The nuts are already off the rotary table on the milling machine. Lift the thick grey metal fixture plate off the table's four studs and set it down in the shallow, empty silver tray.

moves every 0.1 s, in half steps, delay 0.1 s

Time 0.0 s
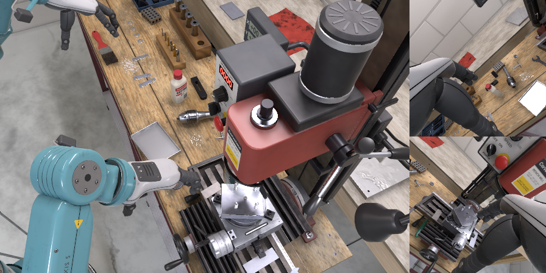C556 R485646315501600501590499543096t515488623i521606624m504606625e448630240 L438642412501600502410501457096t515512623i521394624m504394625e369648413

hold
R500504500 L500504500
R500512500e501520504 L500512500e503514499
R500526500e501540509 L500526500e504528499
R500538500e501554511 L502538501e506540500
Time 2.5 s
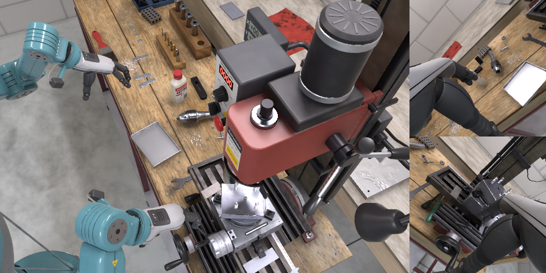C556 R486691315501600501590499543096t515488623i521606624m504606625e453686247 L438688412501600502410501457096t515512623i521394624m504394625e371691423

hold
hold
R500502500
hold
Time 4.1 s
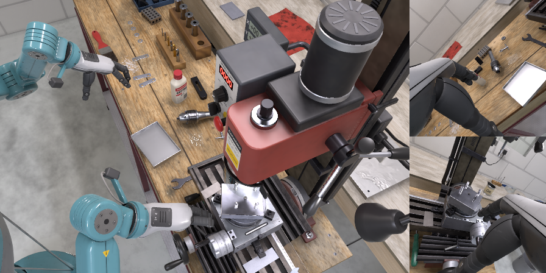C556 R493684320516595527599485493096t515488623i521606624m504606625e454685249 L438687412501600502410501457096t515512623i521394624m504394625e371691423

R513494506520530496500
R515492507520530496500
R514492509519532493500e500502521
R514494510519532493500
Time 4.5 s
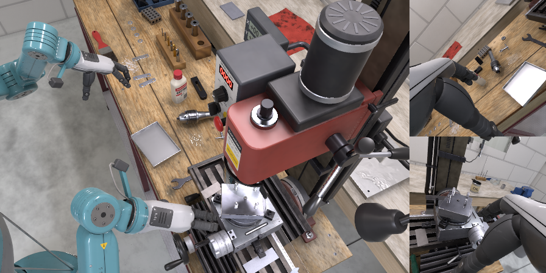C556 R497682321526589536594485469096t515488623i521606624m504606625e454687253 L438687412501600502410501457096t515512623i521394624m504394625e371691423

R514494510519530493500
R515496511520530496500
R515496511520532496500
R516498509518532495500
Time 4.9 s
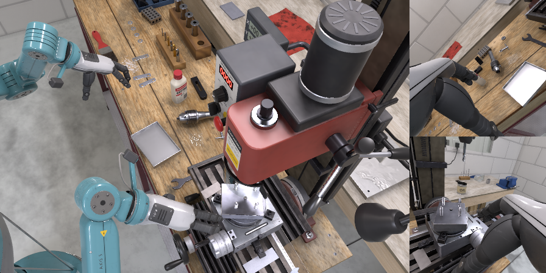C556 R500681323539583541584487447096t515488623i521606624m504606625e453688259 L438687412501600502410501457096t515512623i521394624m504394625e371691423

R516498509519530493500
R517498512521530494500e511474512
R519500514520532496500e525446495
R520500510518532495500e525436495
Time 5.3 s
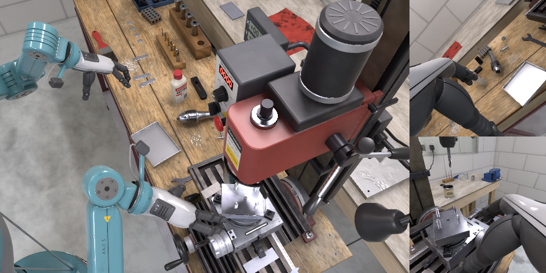C556 R503680326550576542571492431096t515488623i521606624m504606625e454688264 L438687412501600502410501457096t515512623i521394624m504394625e371691423

R520502510518528495500e515452505
R518502510516526495500e509468513
R518504510513520498500
R518502510509512499500
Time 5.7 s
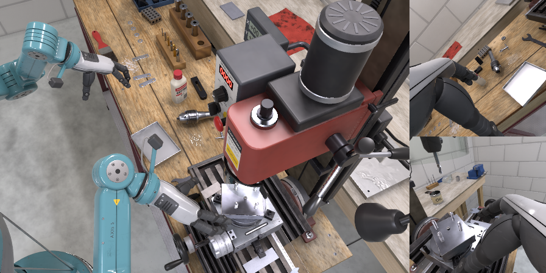C556 R508680328562568539553500415096t515488623i521606624m504606625e457677265 L438687412501600502410501457096t515512623i521394624m504394625e371691423

R511502505504506499500
R504500501
hold
hold
R509504505501510498500
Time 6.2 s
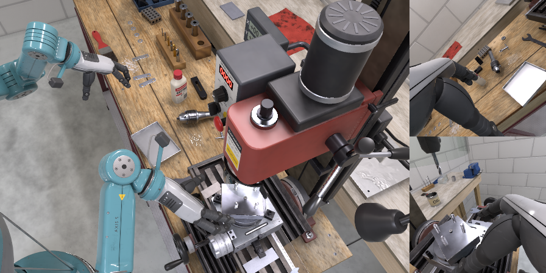C556 R511681329564567538549502413096t515488623i521606624m504606625e457677267 L438687412501600502410501457096t515512623i521394624m504394625e371691423

R518508510501520496500e499482529
R523510513502528494500e504454535
R526510510502534494500e504440541
R527512508502538494500e499450552
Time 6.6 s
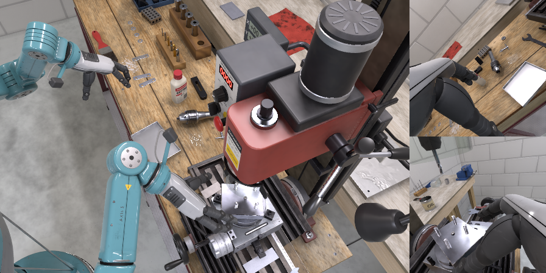C556 R513682330568565532541502409096t515488623i521606624m504606625e457673272 L438687412501600502410501457096t515512623i521394624m504394625e371691423

R526512510502538492500
R526514512502536492500e478484573
R526516512502534494500
R524518510502530494500 L498500499
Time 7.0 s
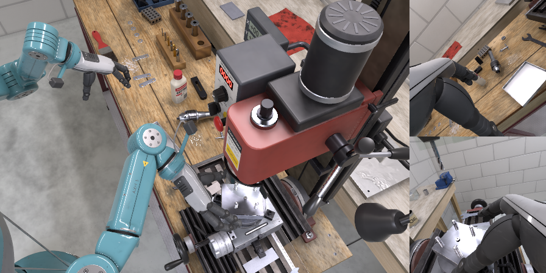C556 R520685331579561511512502401096t515488623i521606624m504606625e455666285 L438687412501600502410501457096t515512623i521394624m504394625e371691423

R522522509501522496500
R519520506501512498500
R512516502
R506510500
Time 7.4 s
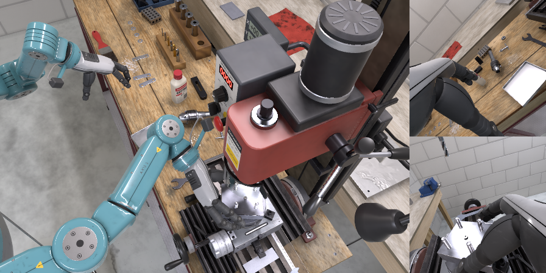C556 R525688332581559498496503400096t515488623i521606624m504606625e448664299 L438688412501600502410501457096t515512623i521394624m504394625e371691423

hold
hold
Rt500502501i500498501m500497500
Rt500504501i500495501m500495500
Rt500504501m500495500
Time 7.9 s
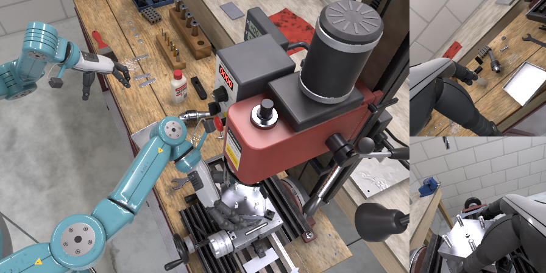C556 R525689332581559498496503400096t515489623i521605625m504605625e448664300 L438687412501600502410501457096t515512623i521394624m504394625e371691423

Rt500506501i500494500m500495500
Rt500506500i500495500m500495500
Rt500505500i500495500m500495500
Rt500504500i500495500m500495500
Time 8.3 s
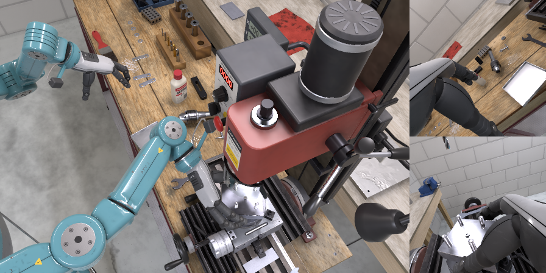C556 R525690332581559498496503400086t515497625i521597625m504598625e448664300 L438687412501600502410501457096t515512623i521394624m504394625e371691423

Rt500505500i500495500m500495500
Rt500505500i500495500m500495500
Rt500505500i500495500m500495500
Rt500505500i500495500m500499500
Rt500501500i500499500
Rt500514500i500491500m500495500
Rt501528499i500482500m500490500
Rt502538495i499476498m500486499
hold
Ri499475498m500484499
hold
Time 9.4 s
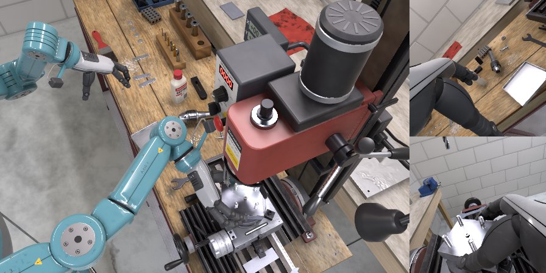C556 R525689332581559498496503400071t515505625i521589625m504594626e448664300 L438687412501600502410501457096t515512623i521394624m504394625e371691423

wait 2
R502500501
R502498501
R502494501
R501488503
R501480503501500498500
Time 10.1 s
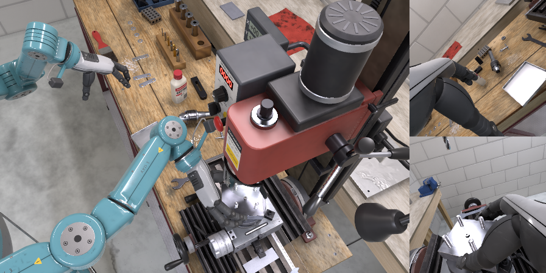C556 R525689332581559498496503400071t515505625i521589625m504594626e448664300 L438687412501600502410501457096t515512623i521394624m504394625e371691423

R500470500
R498462499t505536494i500473497m500489498
R500462500
R500460500e503470499
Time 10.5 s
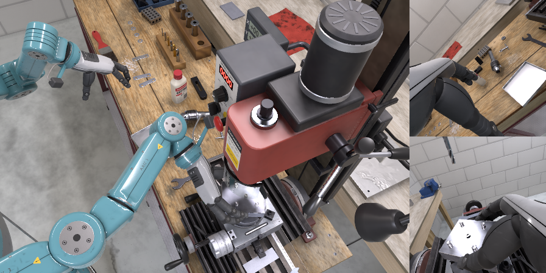C556 R526685333581558498496503400069t513505625i520589625m504590626e448662300 L438687412501600502410501457096t515512623i521394624m504394625e371691423

R498460499
R498466499
R498472499
R498478499
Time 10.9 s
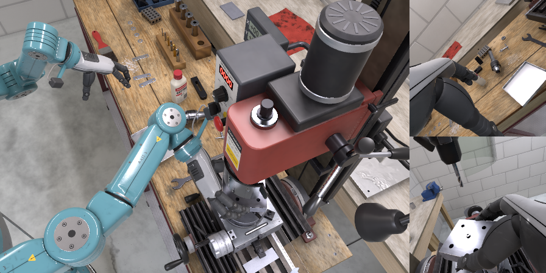C556 R526677333581558498496503400069t514505624i520589625m504590625e448657300 L438687412501600502410501457096t515512623i521394624m504394625e371691423

R498486499
R498494499t506537494m500490499
hold
hold
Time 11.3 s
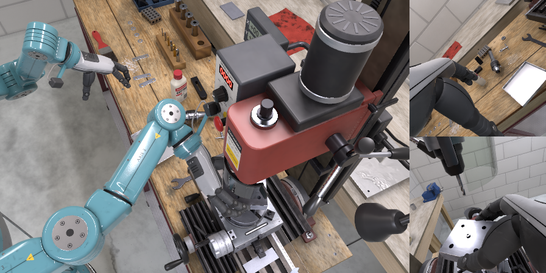C556 R525675332581558498496503400069t514505625i520589625m504590625e448655300 L438687412501600502410501457096t515512623i521394624m504394625e371691423

R493498508
R483498520
R473496533
R464496543
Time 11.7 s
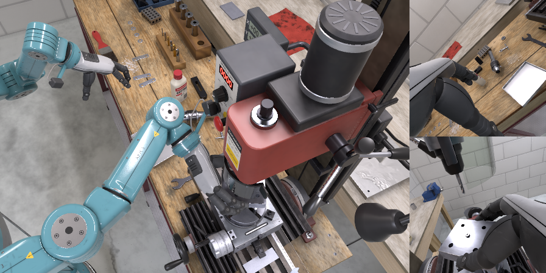C556 R524675334581558498496503400069t515505625i520589625m504590625e447655302 L438687412501600502410501457096t515512623i521394624m504394625e371691423

R451498558
R441500570500498500500
R442500566500488500500
R450498554500478500500
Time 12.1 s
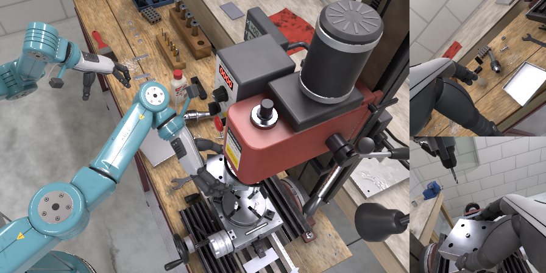C556 R517675344581558498496503400069t515505625i520589625m504590625e438654313 L438687412501600502410501457096t515512623i521394624m504394625e371691423

R460502540500470500500e540510458
R463504537500464500500e541502454
R464506535498462499500
R465506531499460502500t503536494i501474497
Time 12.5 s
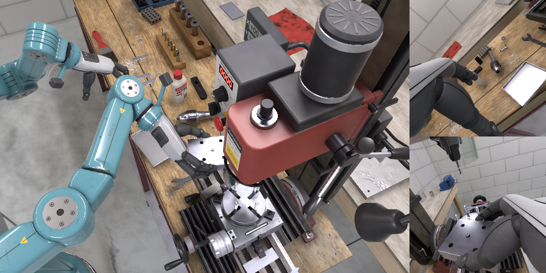C556 R506675357580558515516503401069t515505625i520589625m504590625e443656307 L438688412501600501410501457096t515512623i521394624m504394625e371691423

R468510528499460502500
R470508528500462500500
R470510528500462500500
R472512529499462502500
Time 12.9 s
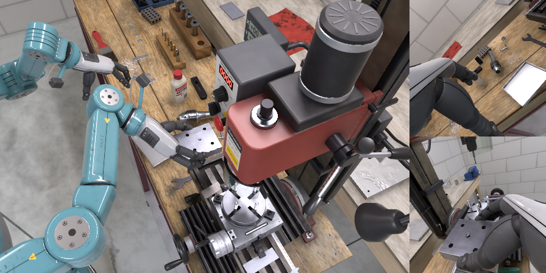C556 R499677364573558536543502410069t515505625i521589625m504590625e449659300 L438688412501600501410501457096t515512623i521394624m504394625e371691423

R473514525499462502500
R473514525500462500500
R475516526500462500500e516508467
R478516525500462500500
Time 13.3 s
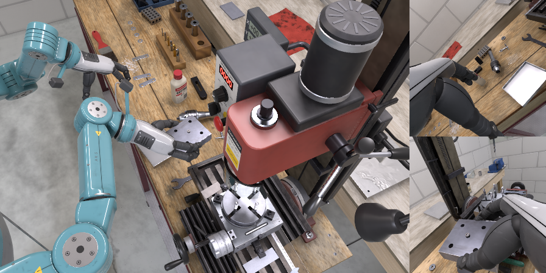C556 R494680370562559552563503423069t515505624i521589625m504590625e452662293 L438688412501600501410501457096t515512623i521394624m504394625e371691423

R478518523500462500500
R479522521500462500500
R479524521500462500500
R481526519500462500500e511510466
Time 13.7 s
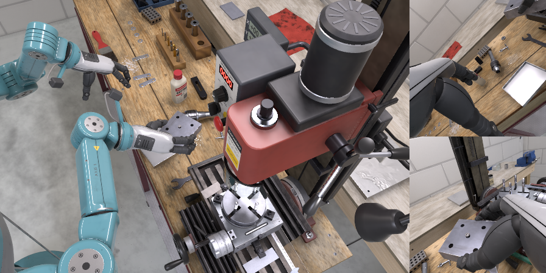C556 R488685377543559568584502446069t515505624i521589625m504590625e455664287 L438687412501600501410501457096t515512623i521394624m504394625e371691423

R482528517500462500500
R485530516500462500500
R485532516499462502500t505536494
R486532517500462500500
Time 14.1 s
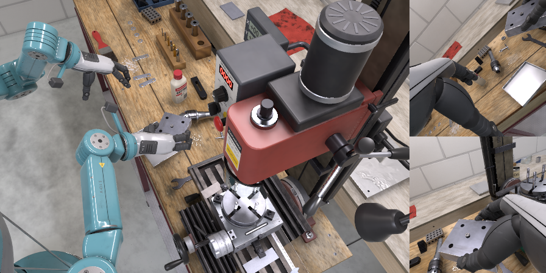C556 R484691381523559577595502470069t514505624i521589625m504590625e457667280 L438687412501600502410501457096t515512623i521394624m504394625e371691423

R488534513500462500500e507510471
R490536512500462500500
R490536512500462500500
R490538512500462500500
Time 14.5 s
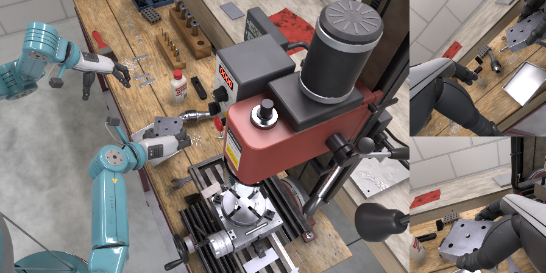C556 R480699385501560580600502498069t515505624i521589625m504590625e458670274 L438688412501600502410501457096t515512623i521394624m504394625e371691423

R490540512499462502500
R492542512499462502500e501494498
R495544511500462500500
R493546510500462500500
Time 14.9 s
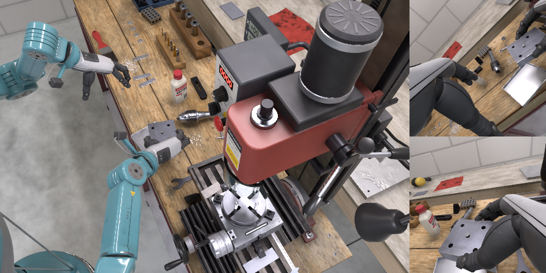C556 R477708388478560577597503525069t515505624i521589625m504590625e458672272 L438687412501600502410501457096t515512623i521394624m504394625e371691423

R495546509500466500500e501460532
R495542511502472501500e496436553
R500536508500478500500
R503530505500480500500
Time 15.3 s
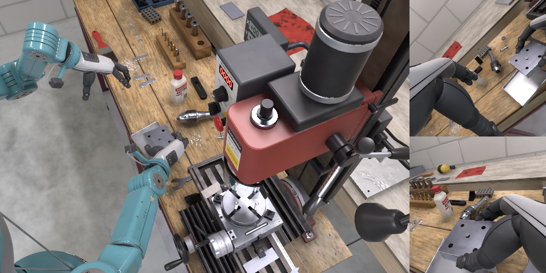C556 R475718390460560569587503548069t515505624i521589625m504590625e457664279 L438688412501600502410501457096t515512623i521394624m504394625e371691423

R505524504500486500500
R501524503500492500500
R497518501
R498510499
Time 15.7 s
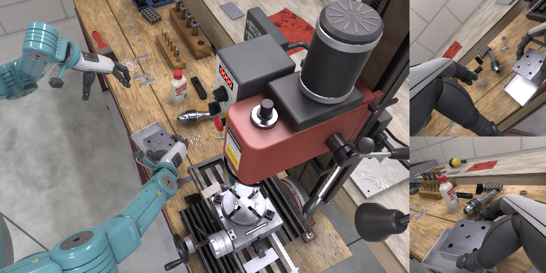C556 R475724391452559565582503557069t515505624i521589625m504590625e454658290 L438687412501600502410501457096t515512623i521394624m504394625e371691423

hold
hold
hold
R494498506
R487500515
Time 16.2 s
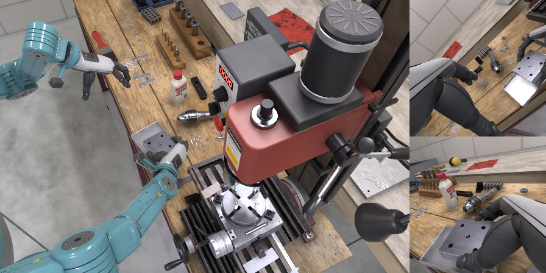C556 R475726391452560565582503558069t515505624i521589625m504590625e454659290 L438687412501600502410501457096t515512623i521394624m504394625e371691423

R480502525e495518511
R476504530
R473510532
R477518528
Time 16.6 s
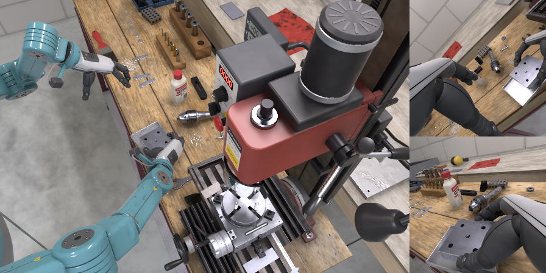C556 R471727396452560565582503558069t515505624i521589625m504590625e452662292 L438687412501600502410501457096t515512623i521394624m504394625e371691423

R483524520
R493526510
R497522503
R497518501
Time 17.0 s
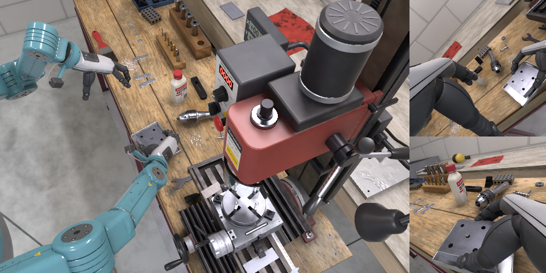C556 R467732400452560565582503558069t515505624i521589625m504590625e450667296 L438688412501600502410501457096t515512623i521394624m504394625e371691423

R499512502
R500510500
hold
R500508500
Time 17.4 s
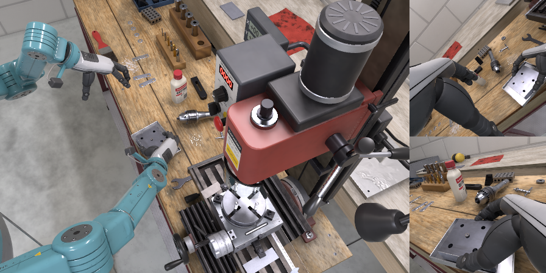C556 R467734400453560565582502558069t515505624i522589625m505590625e449670297 L438687412501600502410501457096t515512623i521394624m504394625e371691423

Rt505537494m498491500
hold
hold
R496508499t502519499i499487500m499495500
